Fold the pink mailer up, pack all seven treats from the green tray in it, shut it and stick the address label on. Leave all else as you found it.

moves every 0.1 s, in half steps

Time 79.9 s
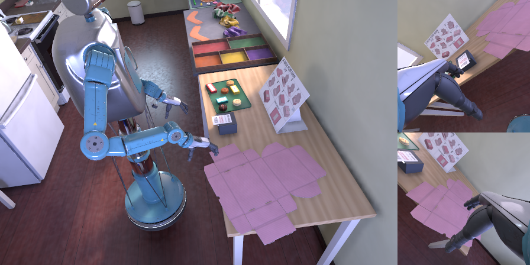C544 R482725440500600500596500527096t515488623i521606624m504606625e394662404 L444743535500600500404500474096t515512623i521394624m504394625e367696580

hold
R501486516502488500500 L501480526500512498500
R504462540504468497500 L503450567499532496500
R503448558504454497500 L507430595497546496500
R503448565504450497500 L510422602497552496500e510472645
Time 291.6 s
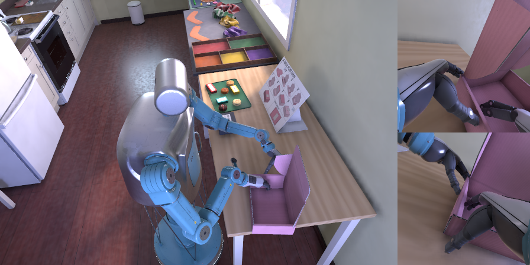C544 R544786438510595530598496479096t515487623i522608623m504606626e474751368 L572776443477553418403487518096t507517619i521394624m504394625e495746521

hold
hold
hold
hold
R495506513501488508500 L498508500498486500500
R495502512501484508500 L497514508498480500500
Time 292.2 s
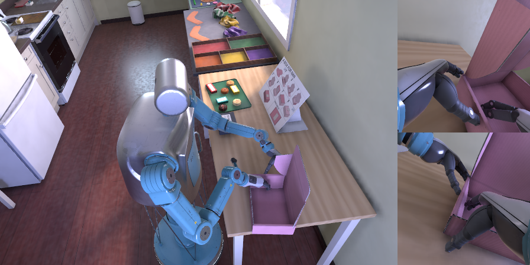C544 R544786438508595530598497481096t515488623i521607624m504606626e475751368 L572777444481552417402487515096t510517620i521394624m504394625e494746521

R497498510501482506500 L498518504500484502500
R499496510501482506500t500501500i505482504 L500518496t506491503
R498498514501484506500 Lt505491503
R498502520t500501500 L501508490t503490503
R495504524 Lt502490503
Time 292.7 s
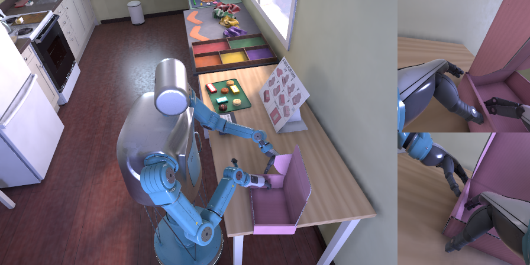C544 R544785438506595530599498486096t515488623i519605624m504606626e476750366 L572778445483552416402486512096t515518619i521394624m504394625e492747521

R493506525 Lt504490503
R491508525i508485504
R489510525 Lt504490504
Rt500501500
Rt501502501i509484504 Lt502489504
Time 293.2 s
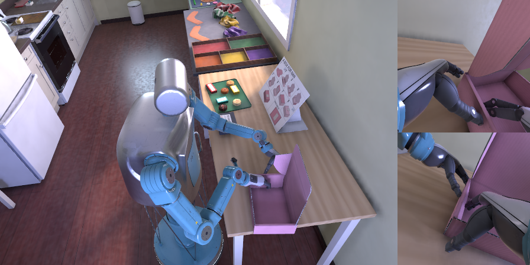C544 R544785439507595530599497486096t515489623i518605624m504606626e476750367 L572778445482552416402486512096t514519619i521394624m504394625e492747522

Rt501502500 Lt500488503
Rt501502500i510484503 Lt505489503
Rt500502500 Lt504490503
Rt500502500i511484504 Lt501490503
Rt500503501 Lt505491503
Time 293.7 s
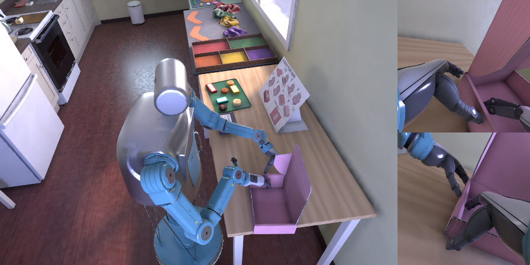C544 R544785439507595530599497486096t516491623i519605624m504606626e476750367 L572778445482552416402485512096t514517620i521394624m504394625e492747522

Ri511484504 L501510488
Rt500501501i511484504
Lt505491502
Rt500500499 Lt505490502
Lt504491502
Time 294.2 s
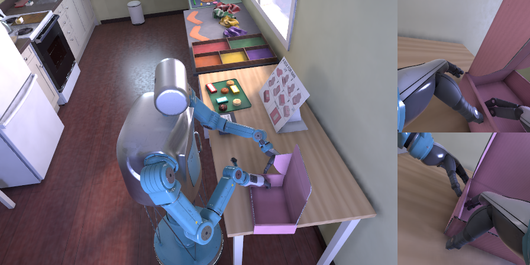C544 R544785439506595530599498486096t516492623i522605624m504606626e476751367 L572778446481552417402485513096t515517621i521394624m504394625e492747522

Lt504490502
hold
Ri508484503
Lt505490502
Lt505490503
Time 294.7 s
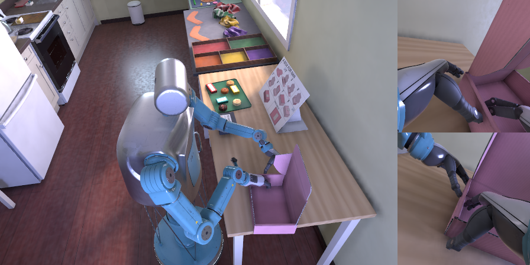C544 R544785440506595530599498486096t515492623i523605624m504606626e476750367 L572778446481552417402485513096t514516621i521394624m504394625e492747522

Lt505489503
Ri507484504
hold
Rt501500500i506484503 Lt505488503
R492508517502490504500 Lt505487503
hold
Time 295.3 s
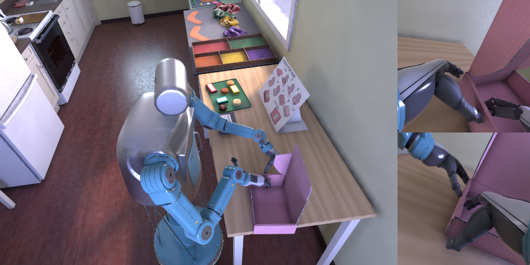C544 R544785440507595530599498486096t516492623i523604624m504606626e476750367 L572778446481552417402485513096t514517621i521394624m504394625e492747522

hold
Ri506485504 Lt505487503
Ri505485504
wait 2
Ri505485503 Lt505487504
hold
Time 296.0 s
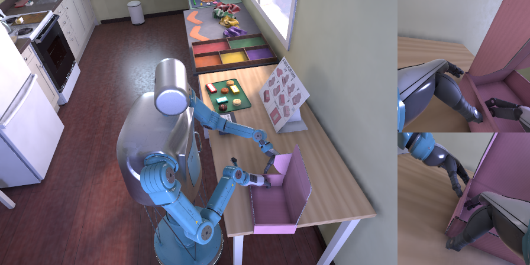C544 R544785440507595530599497486096t516492623i522605625m504606626e476751367 L572778446481552417402485513096t514516621i521394624m504394625e492747522

Lt505486504
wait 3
Rt499500500
R492506515i505485503
Lt506487503
R493506511502490504500 L501506492500490498500
R492506503502486502500 L502502502500484498500
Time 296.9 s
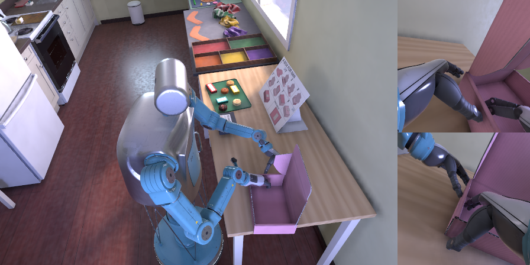C544 R544786440506595530599497488096t515492623i521604624m504606626e476750367 L571778446483552416402485511096t514514622i521394624m504394625e492747522

R490504495502484500500 L505500509500480496500t505490502e479508506
R493502489502484500500 L510500505t505493501
R495502489500486500500t500497501i503489503 L510502501t505497500
R499506494500490498500t500496501i502491502 Lt504499499
R498508498i501494501 L504500496500496500500t504499500
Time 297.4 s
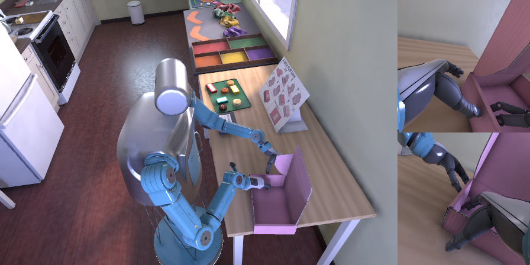C544 R543787436506595531600495496095t515489623i525591628m504606626e475749361 L573779448489552415401487505096t516509622i521394624m504394625e490747523

R496510500500498498500i501498500 L501500494
R497508506t500499500i501502500 L501498492
R498502518i500503500 L501500490
R499494528i500505499 L501500488
R500488534i500506498 L497502488
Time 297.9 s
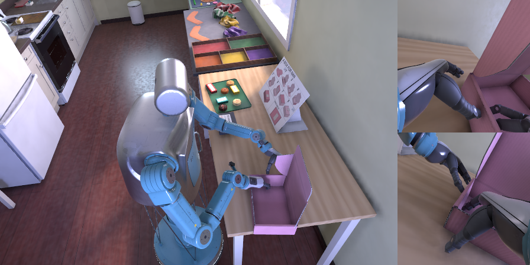C544 R543787438507595530600495495096t515488623i520591628m504606626e475750363 L574778447489552415401487504096t514509622i521394624m504394625e490747523

R500484536i502508498
R499484528i502508498
R499482526e515496510
Ri505506499
Ri508504500
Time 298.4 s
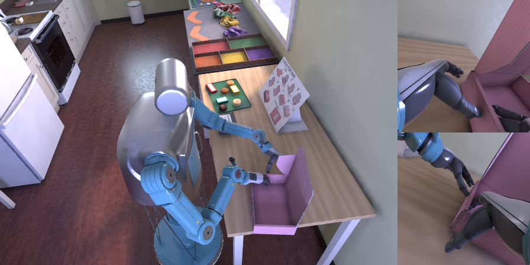C544 R543785442506595530600495494096t515488623i516596626m504606626e477750367 L574778447489552415401486505096t516509622i521394624m504394625e491747523

Ri509503500
Ri510503500
Ri511504499
hold
Ri511503500
Ri510501501
R500492516
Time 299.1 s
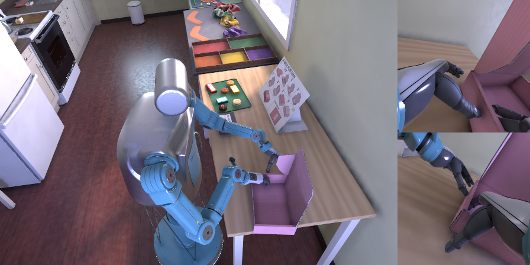C544 R543785442506595529600496493096t515488623i518596626m504606626e477750367 L574778447488552415401486505096t515509622i521394624m504394625e491747523

Ri511503500
Ri511504499
Ri512505499
Ri512505498
Ri513505498
hold
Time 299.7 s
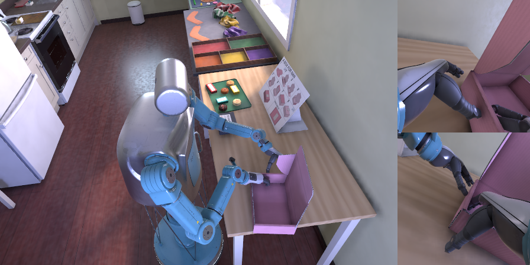C544 R543785442506595529600496493096t515488623i519597626m504606626e477750367 L574778447488552415401486505096t515509622i521394624m504394625e491747523

Ri512502500
Ri512501501
Ri512500501
Ri512501500
Ri512504499
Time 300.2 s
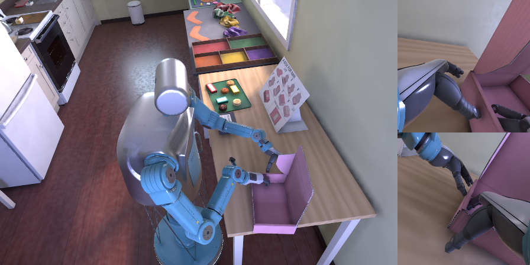C544 R543785442506595529600496493096t515488623i521595627m504606626e477750367 L574778447488552416401486506096t514510622i521394624m504394625e491747523

Ri511505498
Ri511506498
Ri511507498
hold
Ri511506498
hold
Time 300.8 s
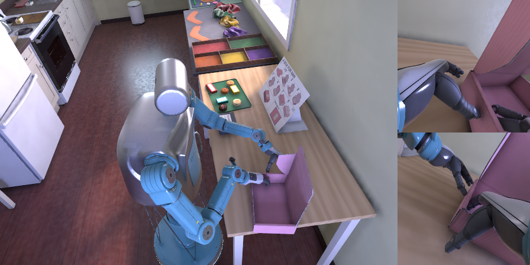C544 R543785442506595529600496493096t515488623i521597626m504606626e477750367 L574778447488552416401486506096t514510622i521394624m504394625e491747523

hold
Ri510502500
Ri510501500
hold
hold
Ri510503499
Lt506497501
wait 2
Ri509502500
hold
R498498516i509501500 L496512485
R498508516 L495520487
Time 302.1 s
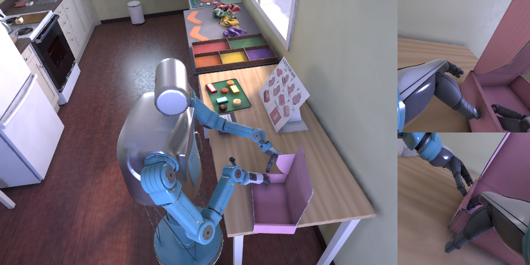C544 R543785442506595529600495493096t515488623i521596626m504606626e477750367 L574778448488552416401486506096t513510622i521394624m504394625e491747523

R498514514 L495524489
R497516510 L497522490
R497518510 L497520490
R499526510i508501500 L497522488
R499522510502492502500i507500500 L497518488
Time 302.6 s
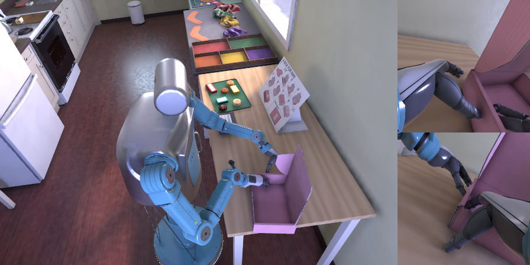C544 R543789441509595530599492493096t515488623i523596626m505606625e475751366 L573781448488552415401486506096t515511622i521394624m504394625e491747523

R497522512i506500500m499501500
R497520512
Ri505500500
hold
Rt499501500i505499500m498502501
Ri504499500
Rm498503501
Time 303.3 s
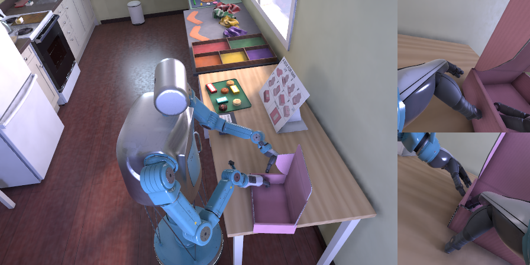C544 R544789441510595530599492494096t515487623i522596626m504605625e475751366 L573782448488552415401486506096t515511622i521394624m504394625e491747523

Rt499502501i504498501
hold
Ri504497501
Rt500502501m499504501
Ri504496501
Rt500503501
Ri503496501m499504501
Ri504497501
Ri504498501
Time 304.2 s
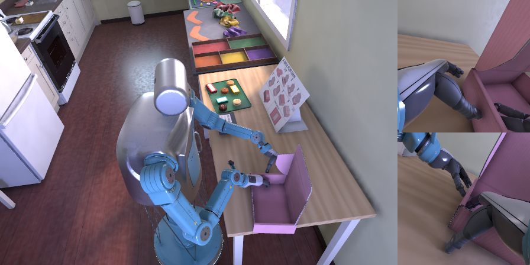C544 R543789442510595530599491494096t515487623i521596627m504607626e475751366 L573782448488552415401486506096t515511622i521394624m504394625e491747523

Ri504498500
Ri504499500
Ri504500500m499501500
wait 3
Ri504500500m500500501
Rt501503501i505501500m500499501
hold
hold
Ri505502500m500498501
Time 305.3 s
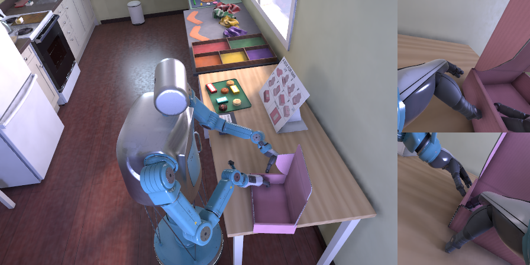C544 R543789442509595530600492494096t515488623i521596627m504608625e475751366 L573782448488552415401486505096t515511622i521394624m504394625e491747523

Ri505502499
Ri505503499
Rm500497501
hold
Ri504502500m499496501
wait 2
Ri505503499m499495501
hold
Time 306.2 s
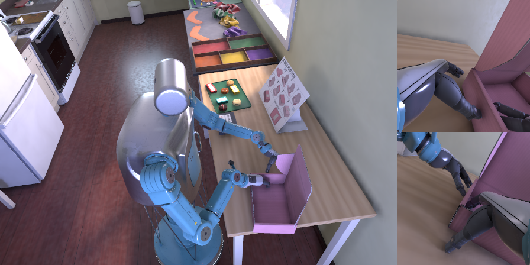C544 R543789442509595530600492495096t515487623i521597626m504608625e475751366 L573782448488552415401486506096t515511622i521394624m504394625e491747523

hold
Ri505501500m500494502
Ri504500501
hold
Rt500504501
Ri505502499m499493502
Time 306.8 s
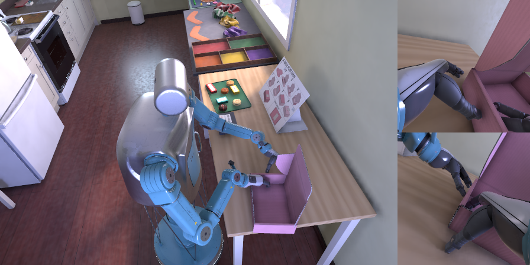C544 R544789442509595530600492494096t515487623i521596627m504608625e475751366 L573782448488552415401486505096t515511622i521394624m504394625e491747523

Ri505503499
Ri505504498
Ri505504499
Rt500505501m499492502
Rm499492503
Rt500506501i505503500
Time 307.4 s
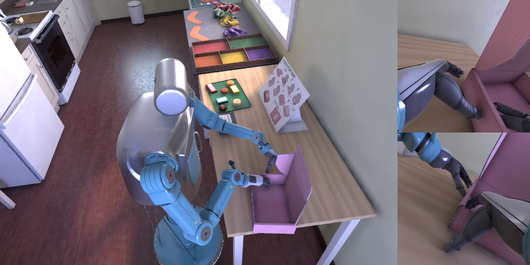C544 R544789442509595530600492495096t515487622i521597626m504608625e475751366 L573782448488552415401486505096t515511622i521394624m504394625e491747523

Ri505502500
Rm500491503
Rt500506501i505501500
Rt500504500
Ri505501500m500490502
Rt499503500
Rm499490502
hold
Rm499490502
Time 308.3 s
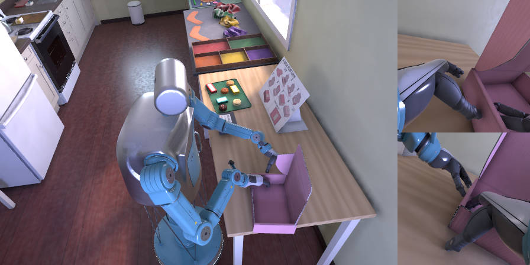C544 R544789442509595530600492494096t516489622i521596626m504607625e475751366 L573782448488552415401486506096t515511622i521394624m504394625e491747523

R494520503t498503501 L499510492
R494520499 L498510496
R494518495m499489502 L498508504
R493512491t496503500i504502499 L499506512
R492500485t495503500 L504498537
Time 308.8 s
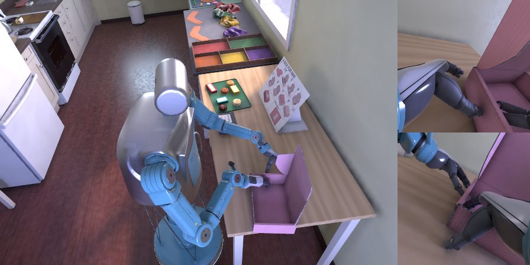C544 R543788440508595531600493496095t516492623i524597626m506606626e475751365 L573783450489552415401486504096t519508623i521394624m504394625e490748523

R490484479499498506500t495503500i501501500 L507482563502498498500t498501501
R487458474497500510500t499498501i498503500 L512450580512502497500t497503500
R485434472494502515500t501497500i497506499m499503499e526484485 L517418582523506494500t497503500
R483428470492504519500t502495500i497507498m500508498e531482489 L521402585529508491500t498503499
R482426466490506517500m501509498e533482493 L518400576529510491500t498493501i500506501m500503500
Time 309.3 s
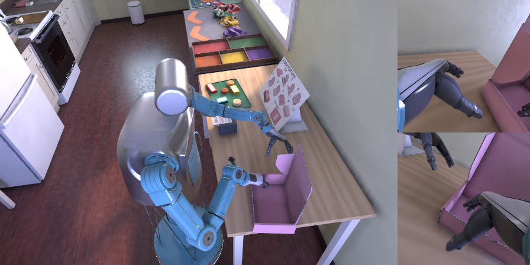C544 R539775433498596527600504494096t514489623i522604625m503602626e478748360 L577765472489566426401491506096t516511623i521394624m504394625e492739538

R481418452485502510500 L501396544528514487500t499487501i500512501m500508500
R487414438481496504500t500508501i499494501m501498499 L481392508524520482500t499484501i500515501m500512500
R499444437482472498500t500514501i499487501m500490500 L471388491524524480500t500487500i500512500m500512500
R512478441483448494500t500516501i500485501m500488500 L467388490524524480500t500495500i500505500m500512500
R518494442481438492500t500513500i500488500m500487500 L468390495522524480500t500496500i500505500m500505500
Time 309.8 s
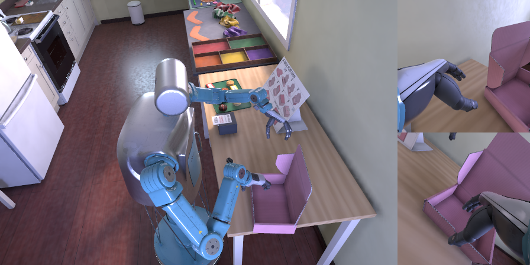C544 R538761417495599510598503518077t515502624i521592625m504595625e484740349 L571736475491583446403505524068t515494624i521411625m505410625e498726549

R518496442481436492500t500506500i500495500m500488500 L470400497520522482500m500505500
R516500441483436492500t500504500i500495500m500495500 L482438500513514489500t500496500i500501500m499500500
R516502441485434492500t500502500i500499500m500500501 L494480499t500490500i500504500m500502500
R516500441485434492500t500507500i500496500m500501500 Lt500499500i500501500
R516498443485436490500t500502500i500498500m500497500 Lt500502500m500503500
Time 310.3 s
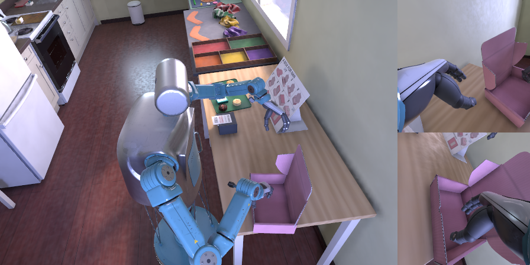C544 R543760401502600493571504570063t515510624i521586625m504589626e483726331 L568725475492588453406509532058t515487624i521415625m504413625e503720551

R510500443491440491500t500507500i500492500m500491500
R506500442499444494500m500488500
R504502444502446496500i500495500m500490500
R502502448502446496500t500504500i500495500 Lt500501500
R500502448502444496500t500503500i500496500
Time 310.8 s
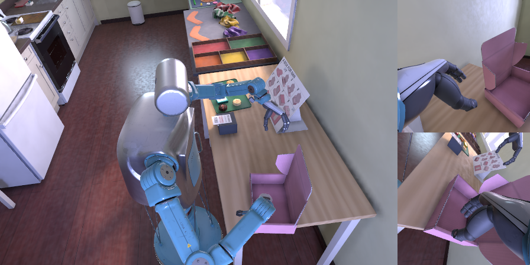C544 R544761386511599495527502596046t515516624i521577625m504576625e479716321 L568725475492588453406509532062t515491624i521415625m504415625e503720550

R501502450504448496500t501500500i500499500
R501500468502468496500t501511499i500493499m500495499
R501500490500488498500t500501500i500499500m500499500
Rt500506499i500495499m500498499
Rt499497500i500502500m500502500
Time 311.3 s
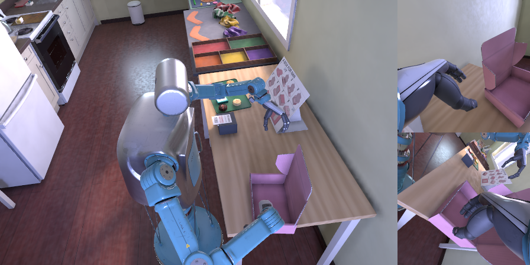C544 R544761381514599499507500600037t516521624i521572625m504573625e479714320 L568726475492588453406509532062t515492624i521415625m504415625e503720550

hold
Ri500503501
L500498500
L498498500
hold
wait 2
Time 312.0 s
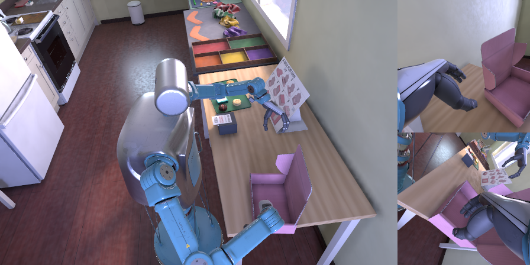C544 R544761381514599499507500600041t515519624i521575626m504575625e479714320 L568725475492588453406509532062t515492624i521415625m504415625e503720551

R504536502
R507568507
R507576507
R503566506
R500538504 L500500500500502500500
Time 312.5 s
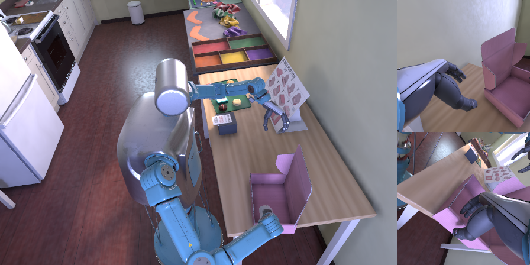C544 R546775382513599499507500600041t515519624i521575626m504575625e479721324 L568725475492588453406509532062t515492624i521415625m504415625e503720551

R500512500
hold
R500500500t500502501i500496500m500498501 L500500500
Rt500505501i500494500m500496501
Rt500505500i500494500m500495500
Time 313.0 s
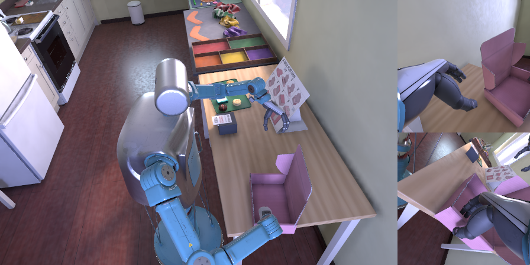C544 R545777382514599499507500600036t515521625i521571626m504572626e479721324 L568725475492588453406509533062t515492624i521415625m504415625e503720550

Rt500505500i500494500m500494500
Rt500505500i500494500m500494500
Ri500494500m500495500
Rt500505500i500494500m500494500
Rt500505500i500494500m500494500
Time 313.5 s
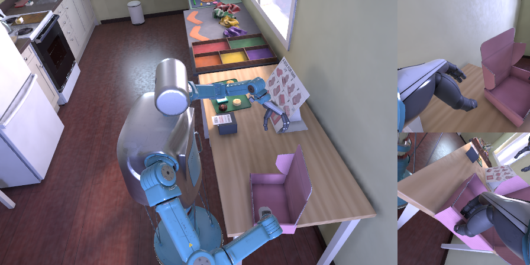C544 R545777382514599499507500600020t515528625i521563626m504564626e479721324 L568725475492588453406509533062t515492624i521415625m504415625e503720550

Rt500505500i500494500m500494500
Rt500505500i500493500m500494500
Rt500505500i500493500m500494500
Rt500500499i500493500m500494500
Rm500494499
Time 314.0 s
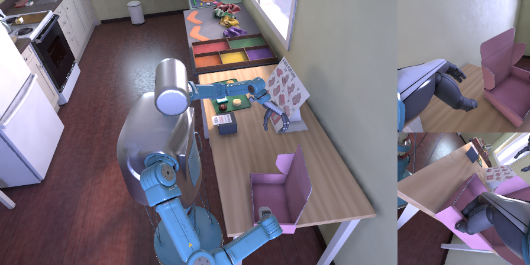C544 R545777382514599499507500600008t515532625i521555627m504555626e479721324 L568725475492588453406509533062t515492624i521415625m504415625e503720550

Rt500505499i500495498m500498499
Rt501515496i499492496m500498498
Rt502524493i499489495m500497498
Rt502524491i499486494m500495497
Rt502522492m500494497
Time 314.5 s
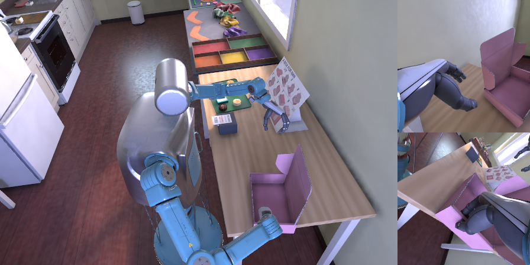C544 R545777382514599499507500600005t515535624i522554626m504555625e479721324 L568725475492588453406509533062t515492624i521415625m504415625e503720550

Ri498484493
hold
hold
R490500521 L497452472515496496500
R477500542500502500500 L494402443529490491500
R468498553e500504502 L494380427535488490500
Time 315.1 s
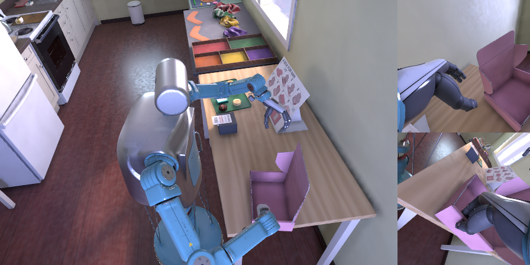C544 R543777387514599499508500600004t515535624i521554626m504554625e479722325 L568715470496592462405509531062t515492624i521415625m504415625e512715545

R466498557500504500500e500504504 L496388423535490490500
R470498555500504500500 L502428410533488491500
R473502545 L507472394529486493500e566428388
R485502525 L508494386527488493500e550420395
R495500508 L505494394525488493500e534410405
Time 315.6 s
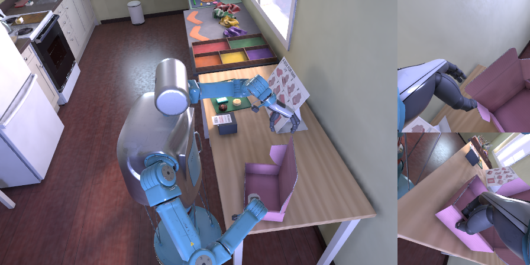C544 R536777399513599499510500599004t515535624i521554626m504554625e479724326 L569700445506599491403508522062t515492624i521415625m504415625e533693517

L503494436517492494500e517440439
L500498478e504478478
hold
hold
B500501501
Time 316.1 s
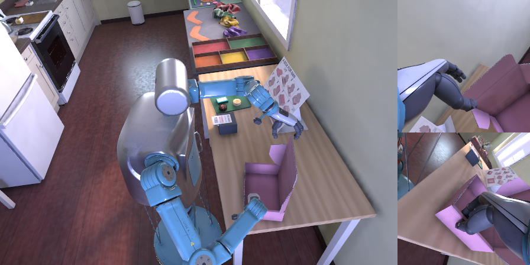C544 R536777399513599499510500599004t515535624i521554626m504554625e479724326 L569699437509600499402509519062t515492624i521415625m504415625e535685509

B500508506
B499521516
R501498506 B497536526
B496548535
B495555540
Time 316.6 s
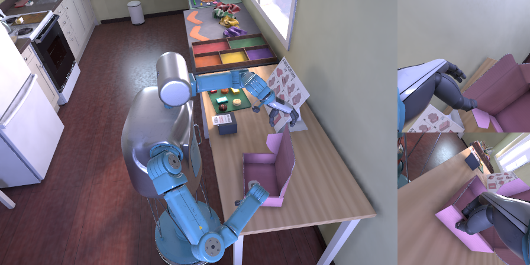C544 R539777420513599500503500600004t515535624i521554626m504554625e488724344 L569699461509600499401509512062t515492624i521415625m504415625e530685530

R500500502500502500500 B495556541
B495553539
B496546534
B497534525
B499519515
